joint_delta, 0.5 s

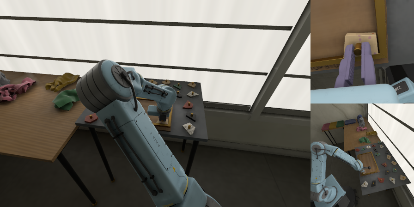R joints -31 42 -66 123 52 45 128, 489 -144 877, 20 -14 -97, -57 -82 0, 12. Torso joints 448. Base. Head -27 40. Camera 16 146 1446, 68 -35 -64, -45 -89 0

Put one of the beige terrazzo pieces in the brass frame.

R504499503502505497494514 B500500500
